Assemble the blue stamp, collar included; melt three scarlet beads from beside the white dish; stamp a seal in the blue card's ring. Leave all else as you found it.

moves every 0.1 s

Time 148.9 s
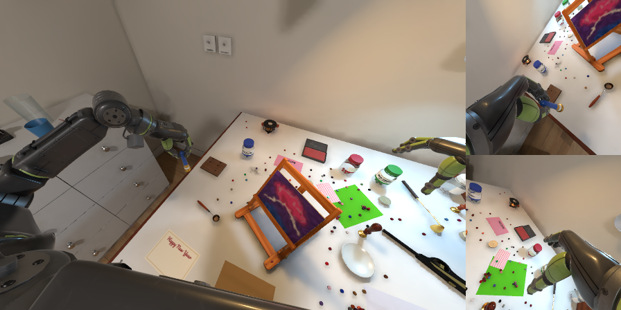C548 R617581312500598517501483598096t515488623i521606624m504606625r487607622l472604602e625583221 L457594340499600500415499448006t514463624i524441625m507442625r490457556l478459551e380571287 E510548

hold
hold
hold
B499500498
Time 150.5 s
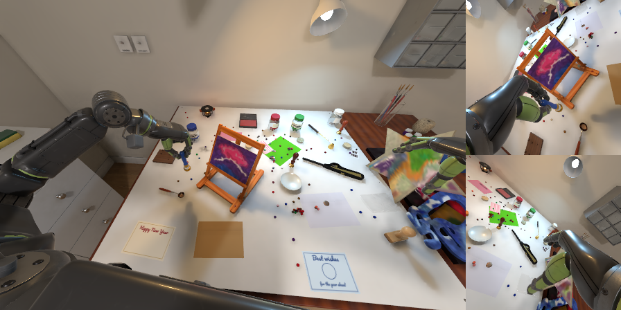C548 R617581311500598517501483598096t515488623i521606624m504606625r487607622l472604602e625583221 L457594340499600500415499448006t517462624i524440625m506443625r490457556l478459551e379571287 E510548

B450496419
Lt500486495i498511496 B451496420
B452495423
B455495427
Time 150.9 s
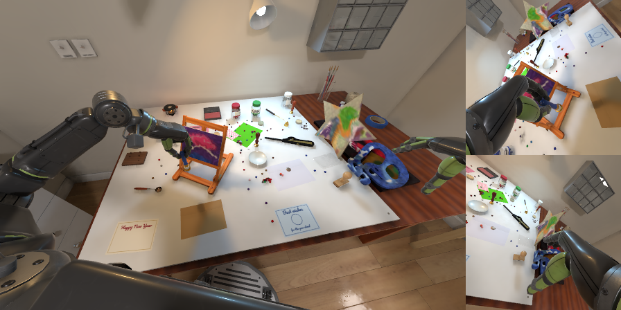C548 R617580312500598517501483598096t515488623i521606624m504606625r487607622l472604602e625583221 L457594340499600500414499448006t517462624i524440625m506443625r490457556l478459551e379571288 E510548

B458496432
B461496437
Lt499486495 B465496444
B471496452
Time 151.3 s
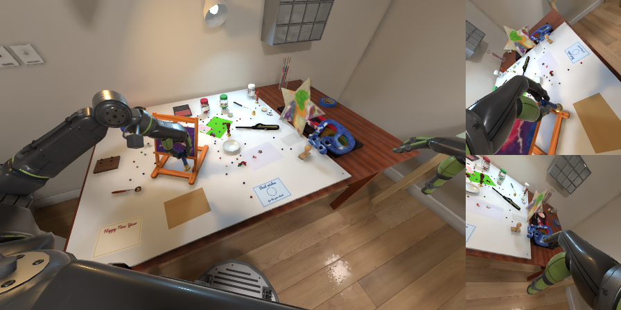C548 R617580312500598518501482598096t515488623i521606624m504606625r487607622l472604602e625583221 L457594340499600500414499448006t517462624i524440625m506443625r490457556l478459551e379571288 E510548

B476497461
B481497470
B487498479
B493499489
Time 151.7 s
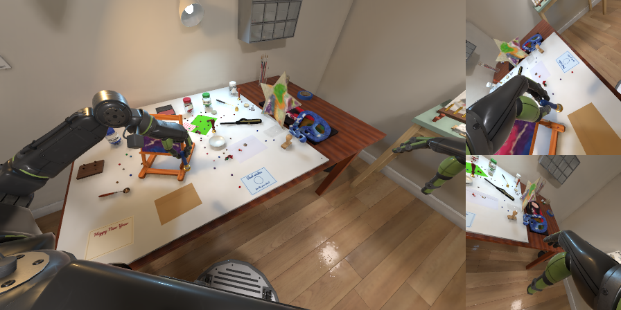C548 R617580312500598518501482598096t515488623i521606624m504606625r487607622l472604602e625583222 L457594340499600500415499448006t516462624i524440625m506443625r490457556l478459551e380571288 E510548

hold
hold
hold
hold
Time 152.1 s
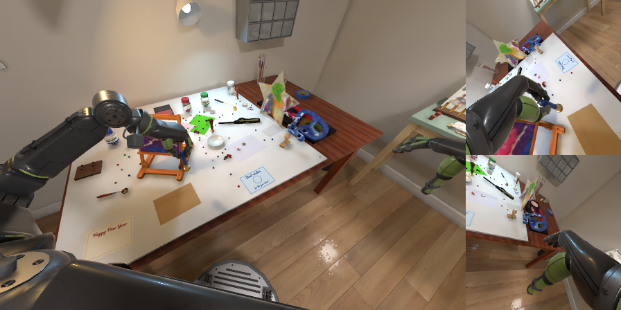C548 R617580311500598517501483598096t515488623i521606624m504606625r487607622l472604602e626583221 L457594340499600500415499448006t516462624i524440625m506443625r490457556l478459551e380571287 E510548

Lt498486495
hold
hold
hold
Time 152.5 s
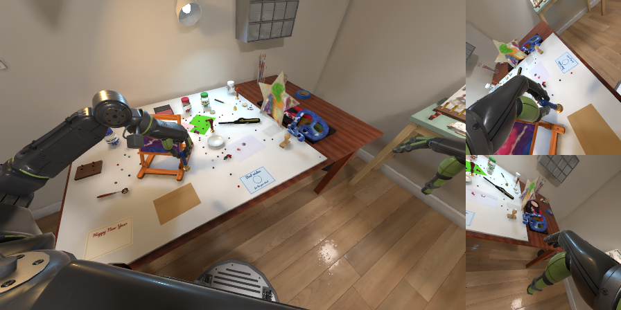C548 R617580312500598517501483598096t515488623i521606624m504606625r487607622l472604602e626583221 L457594340499600500415499448006t514462624i524441625m506442625r490457556l478459551e380571287 E510548

hold
hold
Lt502486495m500507497
L504500501
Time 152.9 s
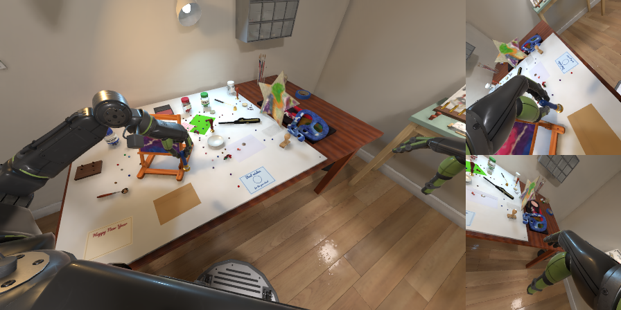C548 R617580312500598517501483598096t515488623i521606624m504606625r487607622l472604602e626583221 L457594340499600500415499448006t513462624i524441625m506442625r490457556l478459551e380571287 E510548

L515503505500499500500
L528506509501498500500
L540509513501497500500
L547511516501496500500
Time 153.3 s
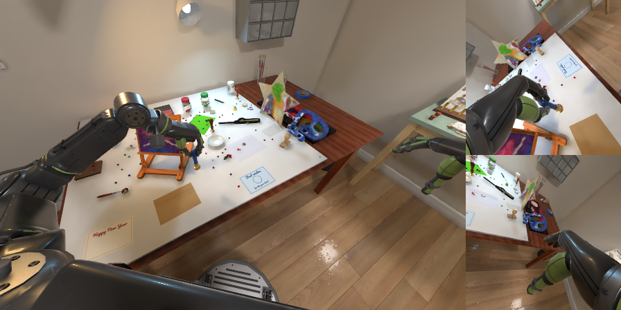C548 R617580312501598517501483598096t515488623i521606624m504606625r487607622l472604602e626583221 L469597344499600500416499446006t514462624i524441625m506442625r490457556l478459551e389577296 E510548

L551512517501496500500
L552512517502496501500
L552512517502496501500
L552512517502496500500
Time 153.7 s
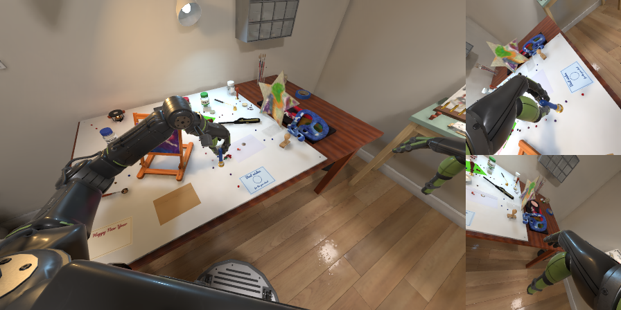C548 R617581311501598517501483598096t515488623i521606624m504606625r487607622l472604602e625583221 L491603351498600501419499441006t514462624i524441625m506442625r490457556l478459551e409584310 E510548

L551512517502496500500
L551512518502496500500t503486495
L551512518502496500500
L551512518502496499500
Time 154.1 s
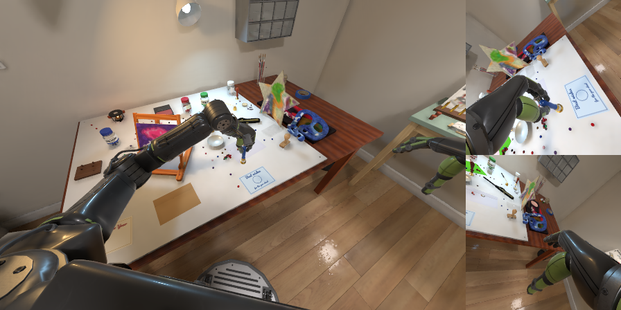C548 R617581311500598517501483598096t515488623i521606624m504606625r487607622l472604602e625583221 L514609359497600502423499436006t514462624i524441625m506442625r490457556l478459551e430587317 E510548

L551512517502496499500
L551512517502496500500
L551512517502496500500
L548512517502497500500
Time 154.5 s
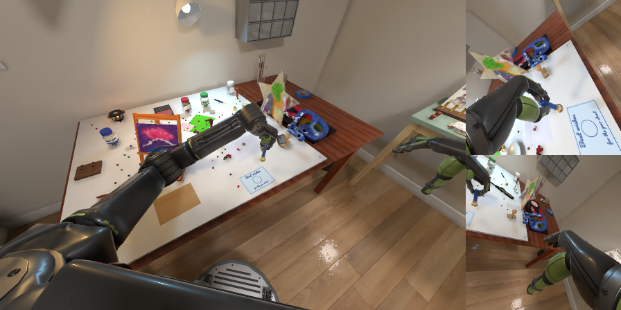C548 R617581311500598517501483598096t515488623i521606624m504606625r487607622l472604602e625583221 L537615366496600504427500432006t514463624i524441625m506442625r490457556l478459551e453585319 E510548

L542512515502497500500
L532512511e534485498
L517516506501498499500e517489500
L504515504e505496500
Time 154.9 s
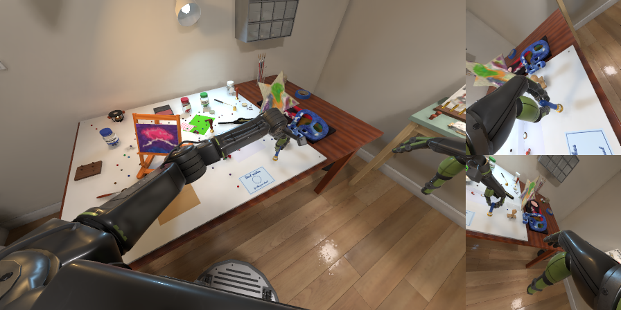C548 R617581311500598517501483598096t515488623i521606624m504606625r487607622l472604602e625583221 L551620371495600505429500430006t514463624i524441625m506442625r490457556l478459551e468580318 E510548

L499509501
hold
hold
hold
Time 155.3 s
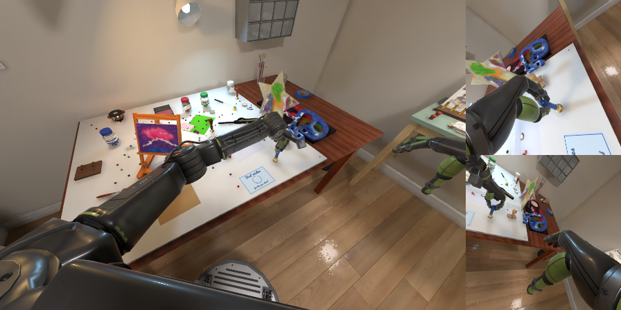C548 R617580311500598517501483598096t515488623i521606624m504606625r487607622l472604602e625582221 L552624371496600505430501429006t514463624i524441625m506442625r490457556l478459551e468580318 E510548

L498500499
L498503499501500499500
L498506499
L498506499
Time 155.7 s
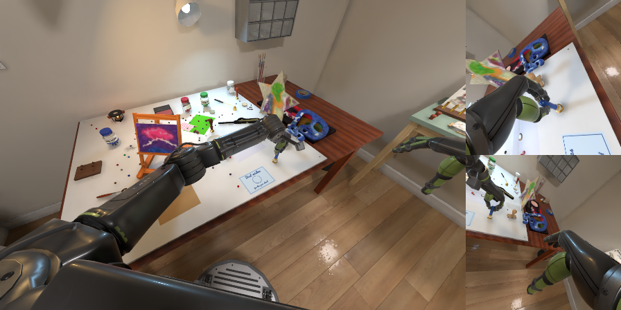C548 R617580311500598517501483598096t515488623i521606624m504606625r487607622l472604602e625582221 L551626371497600506430502429006t514463624i524441625m506442625r490457556l478459551e467581317 E510548

L499504500
L499504500
L499504499
hold
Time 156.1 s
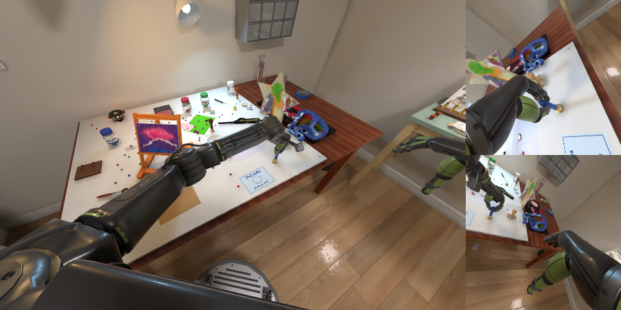C548 R617580311500598517501483598096t515488623i521606624m504606625r487607622l472604602e625583221 L552627372497600506430503429006t514463624i524442625m506442625r490457556l478459551e468582317 E510548

L498502498
Lt504486495m500507497
hold
L499502499
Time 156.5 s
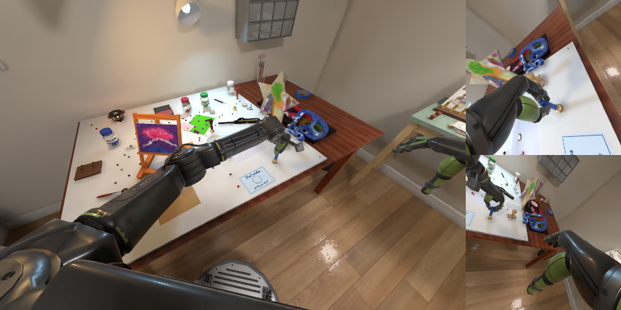C548 R617581311500598517501483598096t515488623i521606624m504606625r487607622l472604602e625582221 L551627372497600506430502429006t515463624i524442625m505442625r490457556l478459551e467582317 E510548

hold
hold
L499499499500500500500
hold
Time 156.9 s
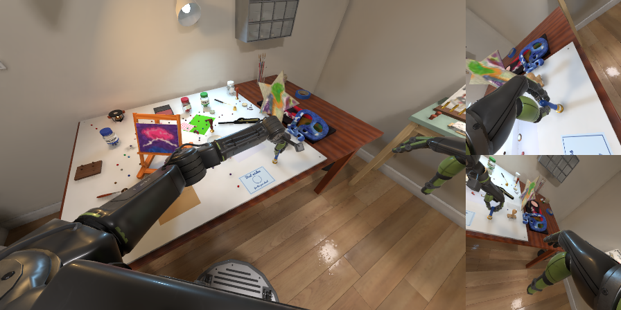C548 R617580311500598517501483598096t515488623i521606624m504606625r487607622l472604602e625582221 L552627372497600506430502429006t515463624i524442625m505442625r490457556l478459551e468582317 E510548

hold
hold
L499498499
hold
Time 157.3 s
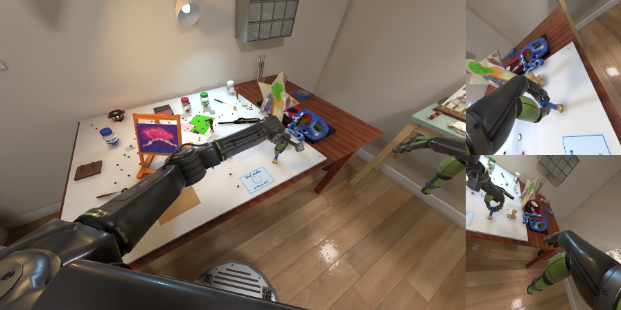C548 R617580311500598517501483598096t515488623i521606624m504606625r487607622l472604602e625582221 L551627372497600506430502429006t515463624i524442625m505443625r490457556l478459551e467582317 E510548

hold
hold
L499499499t501488496i498508497m500505498
Lt500496499i499503499m500502499
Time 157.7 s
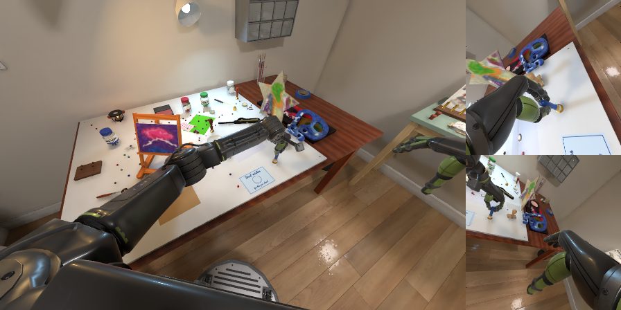C548 R617580311500598517501483598096t515488623i521606624m504606625r487607622l472604602e625582221 L552627372497600506430502429006t515463624i524441625m505443625r490457556l478459551e468582317 E510548

Lt500501500i500499500m500499500
Lt500503500i500497500m500497500
Lt500505500i500495500m500495500
Lt500513500i500488500m500487500r500501504l501502502
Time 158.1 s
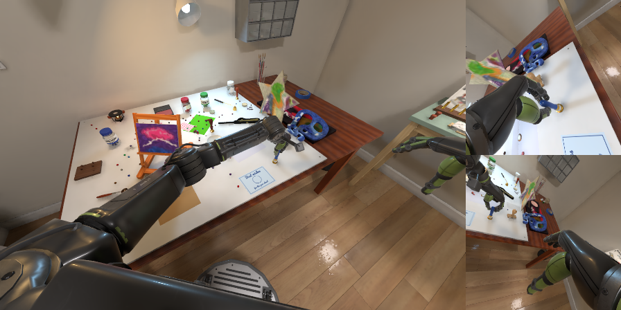C548 R617580311500598517501483598096t515488623i521606624m504606625r487607622l472604602e625582221 L552627372497600506430502429015t515467624i524437625m505439625r490457556l478459551e467582317 E510548

Ll500502505
Lt500508500i500494500m501493500r500503504l500501504
Lr500501505l500501503
Li500501500r500501505
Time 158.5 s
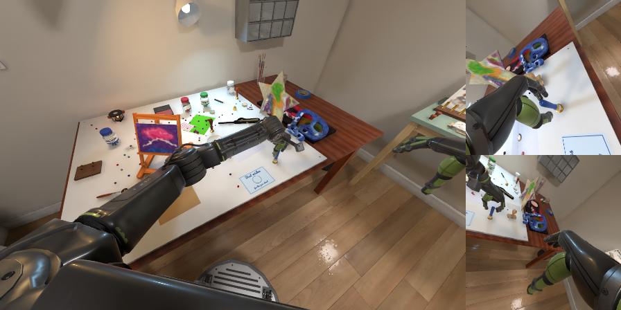C548 R617580311500598517501483598096t515488623i521606624m504606625r487607622l472604602e625582221 L552627372497600506430502429033t515477624i524429625m506429625r490460562l478461556e467582317 E510548

Ll501500502
L498495499l501500502
L498492499r500500501e499493503
L498489499r500500501l500500502e499489506
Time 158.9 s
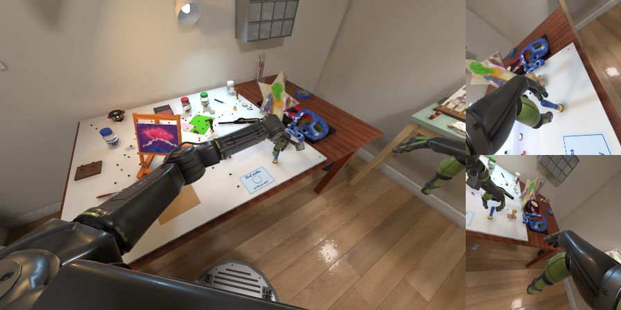C548 R617581311500598517501483598096t515488623i521606624m504606625r487607622l472604602e625583221 L551625372497600506430502429033t515477624i524429625m506429625r490460565l479461558e467581318 E510548

L499486499e499489505
L499483499l500500502e499486506
L499479499e499482507
L499478499e499484505
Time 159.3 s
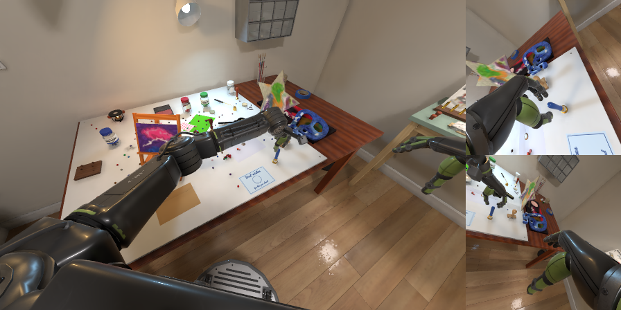C548 R617580311500598517501483598096t515488623i521606624m504606625r487607622l472604602e625582221 L551618371497600506430502429033t515477624i524429625m506429625r490460566l478461560e465575321 E510548

L499477499e502486504
L499485499
L499493500
hold
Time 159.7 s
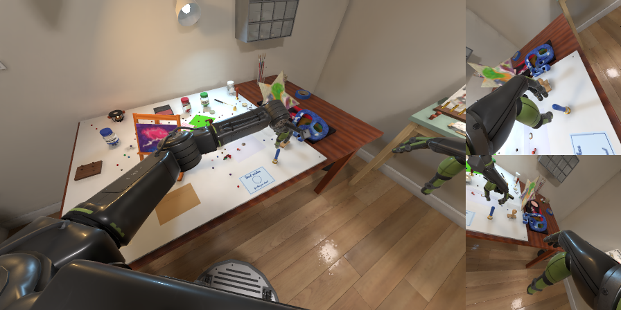C548 R617581311500598517501483598096t515488623i521606624m504606625r487607622l472604602e625583221 L551613372497600506430502429033t515477624i524429625m506429625r490460566l478461560e465571322 E510548

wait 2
Lt500503500i500496501m500503499
Lt499513502i497485503m499516488
Lt500525501i495474501m499524472
Lt500530499i494472498m500523456
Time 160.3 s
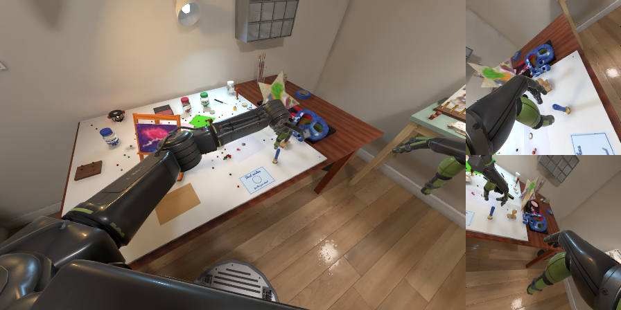C548 R617581311500598517501483598096t515488623i521606624m504606625r487607622l472604602e625583221 L551613372497600506430502429045t515489626i522415628m505445613r490460566l478461560e465571322 E510548

Lt501523497i494480496m501510464
Lt500513497m501503482
Lm500501494
L498499499m500501496
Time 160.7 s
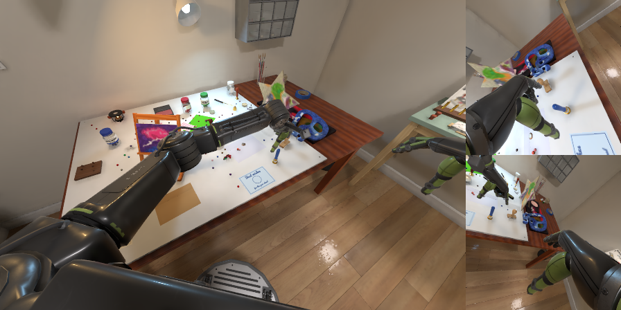C548 R617581311500598517501483598096t515488623i521606624m504606625r487607622l472604602e625583221 L551613372497600506430502429071t515512623i516395624m506457578r490460566l478461560e465571322 E510548

L497499498t500492501i499504501m500500496
L491501494500498500500t500484501i499511502
L483503488500494500500t500484498i500511501
L475505483500491499500t500488493i500513496
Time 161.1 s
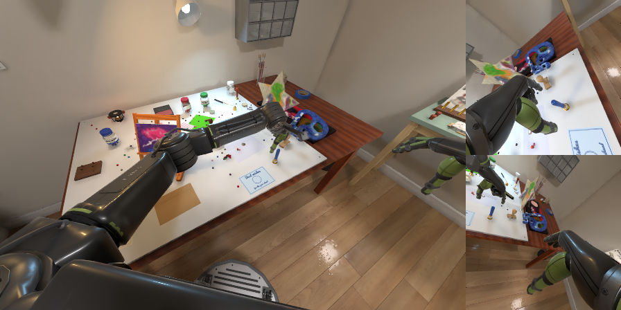C548 R617581311500598517501483598096t515488623i521606624m504606625r487607622l472604602e625583221 L548614369497600506432502426053t515498624i515405626m506457574r490460566l478461560e461573322 E510548

L469507478499489499500t500488486i500510492
L465509475499487499500t501490485i501513482
L464509474499486499500t501488489i501511486
L463509474499486499500t501488494i501510490
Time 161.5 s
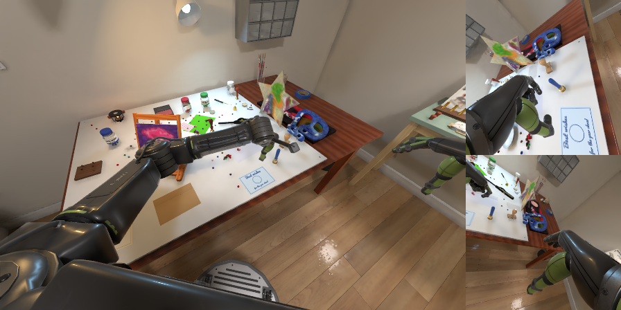C548 R617581311500598517501483598096t515488623i521606624m504606625r487607622l472604602e625583221 L536617361498600505445503416033t516486610i516420613m506457574r490460566l478461560e447580321 E510548

L463509474499487499500i501510498
L463510474499487500500t501489499i501512500e472509494
L463510474498486500500t500502500i500501500e474509493
L463511474498486499500t500504500i500503500
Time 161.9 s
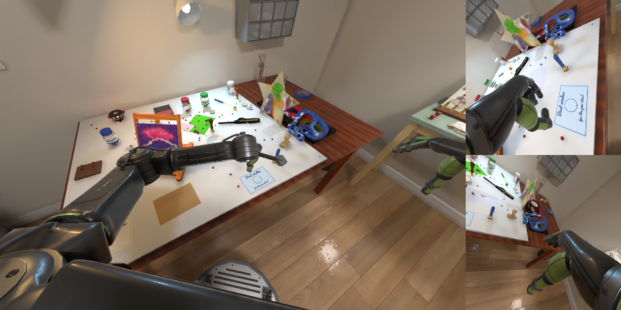C548 R617580311500598517501483598096t515488623i521606624m504606625r487607622l472604602e625583221 L520622350498600503463502407014t517473606i517432608m506457574r490460566l478461560e434585319 E510548

L464512475499486499500t500498500
L471519480499487500500t500500499i501507498m500500499r500500499l501500499
L479526486499488500500t500499500i500504500m500499500r500500501l501500500
L489529493499490500500t501497500i500503500m500500501r500500501
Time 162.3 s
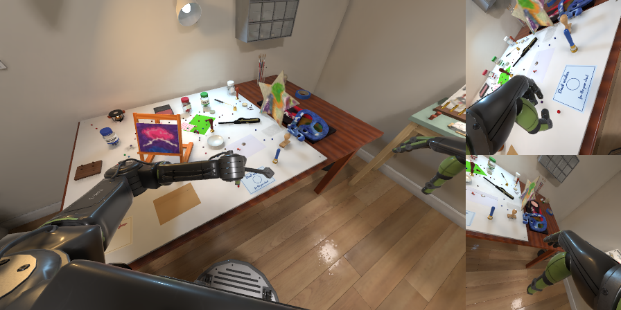C548 R617580311500598517501483598096t515488623i521606624m504606625r487607622l472604602e625582221 L506629340499600501482501402014t517474606i518435607m506457574r490460566l479461559e426592313 E510548

L496528497499492500500m500500501r500500501
L499523499500494499500t501496500
L499517499500496499500t500499499i500502499r500500499e502506496
L499510499500498500500t500496498i501506498m500500497r500500497l500500498e501501499
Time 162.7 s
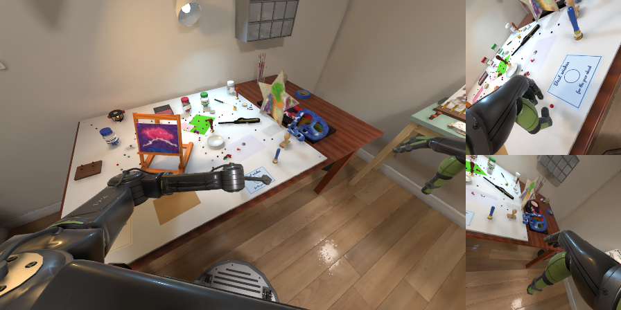C548 R617580311500598517501483598096t515488623i521606624m504606625r487607622l472604602e625582221 L504641339500600500494500400010t518471606i518437608m506457574r490460567l479461560e426597310 E510548

Lt499500500i500501500m500500499r500500499l499500500
Lt500497499i500503499m500500499r500500499l500500499
Lt500500501i499497501m500500502r500500501l500500501
Lt500500501r500500501
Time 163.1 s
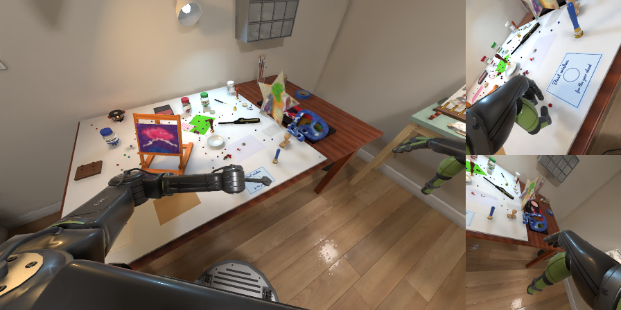C548 R617581311500598517501483598096t515488623i521606624m504606625r487607622l472604602e625583221 L504642339499600500495500400006t517469606i518438607m506457573r490460565l479461559e426597310 E510548

L500502499
L501505499
L501505499
L501503499
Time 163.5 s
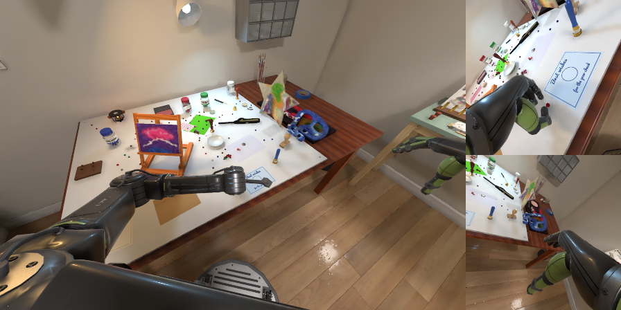C548 R617581311500598517501483598096t515488623i521606624m504606625r487607622l472604602e625583221 L505644339499600500495500400008t517469606i518437608m506457574r490460566l478461559e427598309 E510548

L500502499
L500502499
L499503499
L499503499
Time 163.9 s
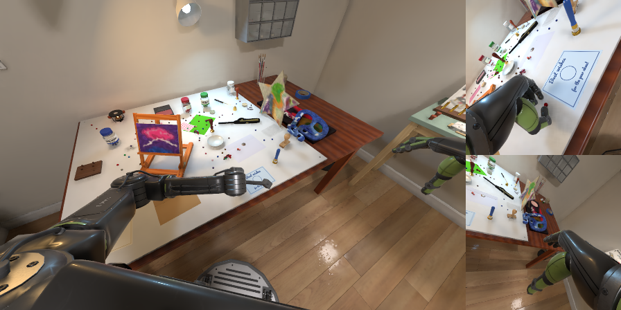C548 R617581311500598517501483598096t515488623i521606624m504606625r487607622l472604602e625583221 L505646339499600500495500400008t517469606i518437608m506457574r490460566l478461559e427598309 E510548

L499500500
hold
hold
L499499499
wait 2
L499500499
L499501499
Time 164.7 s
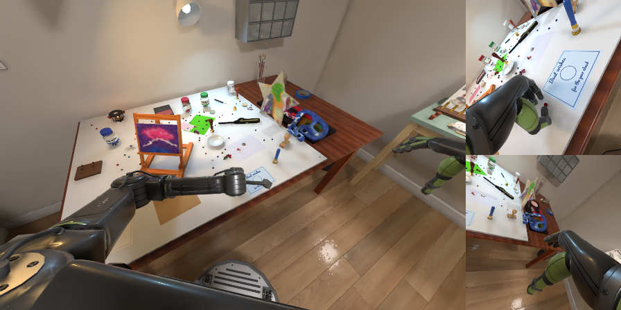C548 R617581311500598517501483598096t515488623i521606624m504606625r487607622l472604602e625583221 L505646339499600500495500400008t517469606i518437608m506457574r490460566l478461559e427599309 E510548

hold
hold
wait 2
L499500500
L499501500
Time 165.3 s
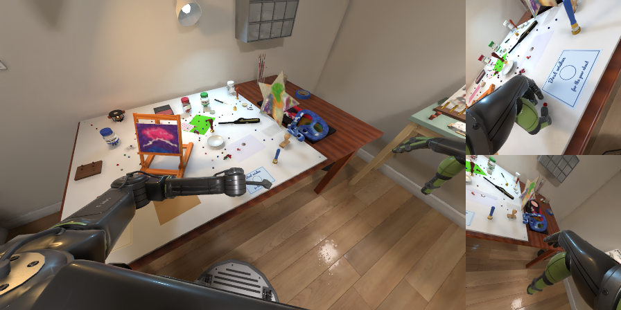C548 R617581311500598517501483598096t515488623i521606624m504606625r487607622l472604602e625583221 L505647339499600500495500400008t517469606i518437608m506457574r490460566l478461559e427599309 E510548

L499501499
hold
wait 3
L499500500
L499501500
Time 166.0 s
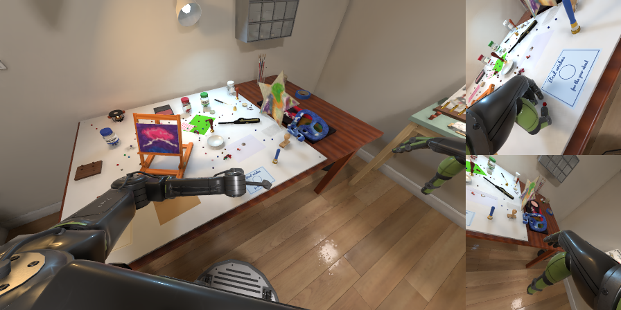C548 R617581311500598517501483598096t515488623i521606624m504606625r487607622l472604602e625583221 L505647339499600500495500400008t517469606i518437608m506457574r490460566l478461559e427599308 E510548

hold
L499499499
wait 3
L499500499
L499501499501500500500
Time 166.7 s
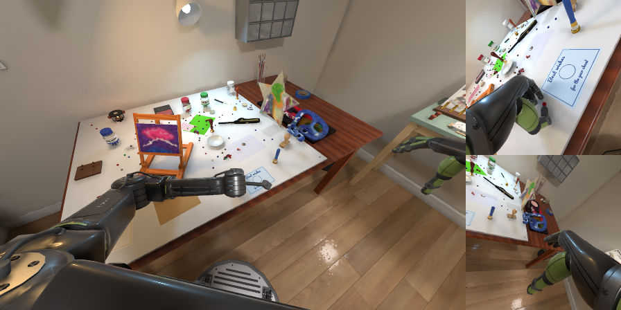C548 R617581311500598517501483598096t515488623i521606624m504606625r487607622l472604602e625583221 L505647339499600500495500400008t517469606i518437608m506457574r490460566l478461559e427599308 E510548

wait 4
L499500500
hold
L499501499
L499499499i500499500
hold
L499499500
hold
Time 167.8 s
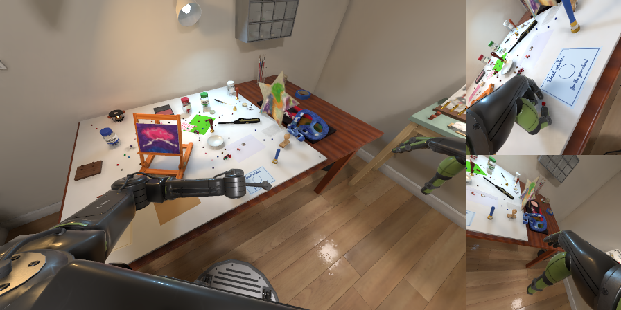C548 R617581312500598517501483598096t515488623i521606624m504606625r487607622l472604602e625583221 L505648339499600501495501400008t517469606i518436608m506457574r490460566l478461559e427599308 E510548

hold
hold
Lt500495500i500505500
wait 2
Li500505500
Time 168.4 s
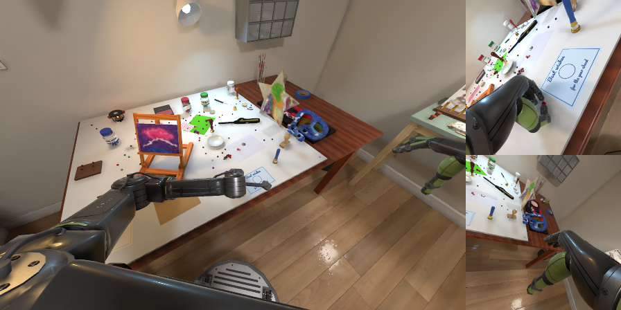C548 R617581311500598517501483598096t515488623i521606624m504606625r487607622l472604602e625583221 L505648339499600501495501400002t517465606i518440608m506457574r490460566l478461559e427599308 E510548

Li500505500
Lt500504500
Lt500502500i500500499
Lt501498498i501501498m500500498r500500499l500500499
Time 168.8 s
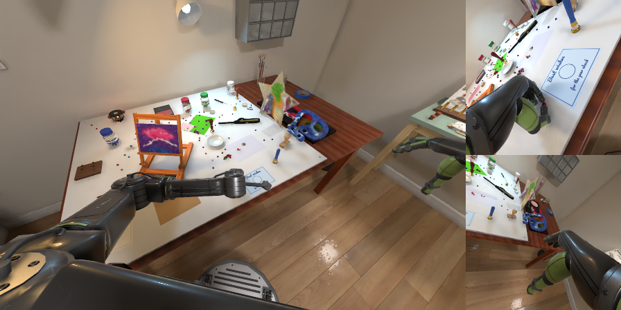C548 R617581311500598517501483598096t515488623i521606624m504606625r487607622l472604602e625583221 L505648339499600501495501400002t517467606i519444608m506457574r490460566l478461559e427599308 E510548

Lt501495498i501503498m500500497r500500497l501500497
Lm500500497
Lt500498500m500500497r500500497
Lt500499500i500502500m500500497r500500497l501500498
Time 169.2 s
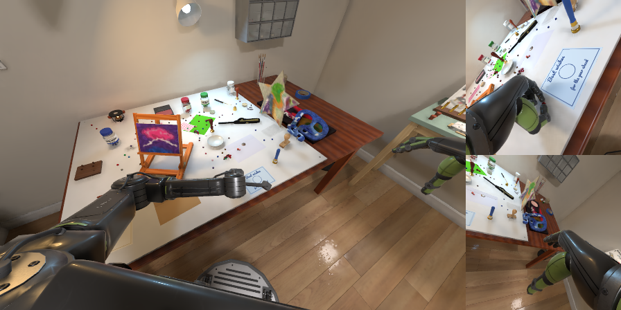C548 R617581311500598517501483598096t515488623i521606624m504606625r487607622l472604602e625583221 L505648339499600501495501400000t518465606i519444607m506457571r490460563l479461557e427599308 E510548

Lm500500497l500499498
Lm500500497r500499498
hold
Li500501499
hold
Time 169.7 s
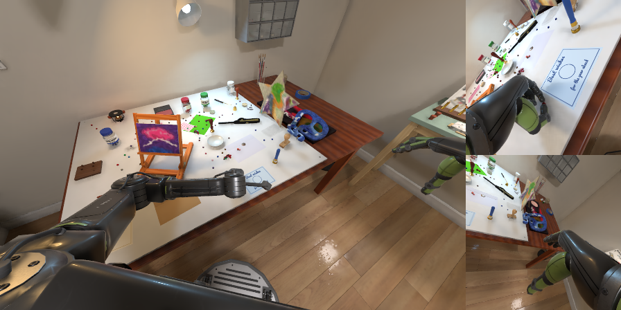C548 R617581312500598517501483598096t515488623i521606624m504606625r487607622l472604602e625583221 L505648339499600501495501400000t518465606i519445607m506457567r490459560l479460555e427599308 E510548

L499499499m500500501
L499497499
L499494499
L499491500i500502500
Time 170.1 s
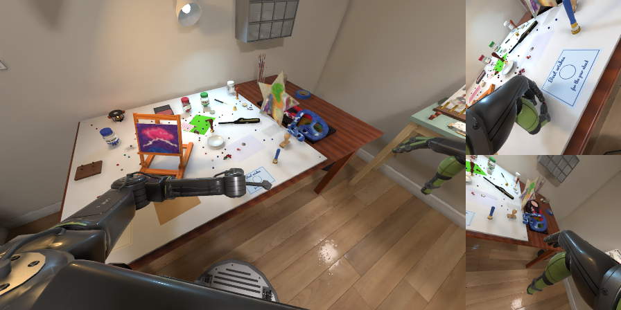C548 R617581311500598517501483598096t515488623i521606624m504606625r487607622l472604602e625583221 L505647339499600501495501400000t518465606i519445607m506457568r490459560l479460555e427599308 E510548

L499489500
L499487499
L499489499t500498500i501503499
hold
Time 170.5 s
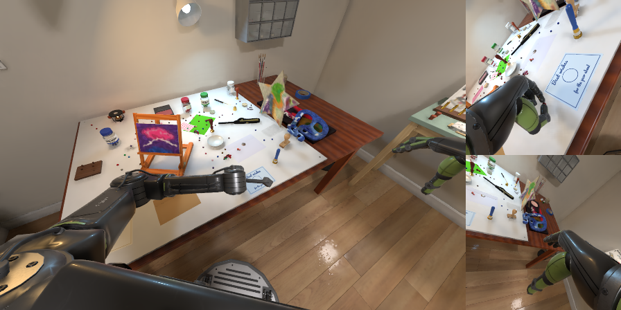C548 R617581311500598517501483598096t515488623i521606624m504606625r487607622l472604602e625583221 L505642339499600501495501400000t518465606i519445608m506457568r490459560l479460555e427598309 E510548

hold
Lt500497499
L500498499
hold
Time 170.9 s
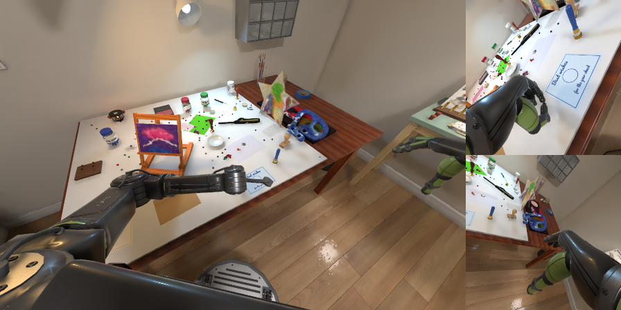C548 R617581311500598517501483598096t515488623i521606624m504606625r487607622l472604602e625583221 L505642339499600501495501400000t517465607i519445608m506457568r490459560l479460555e427598309 E510548

hold
L485499494500499500500
L469498488500498500500
L456497483500496499500e460495487
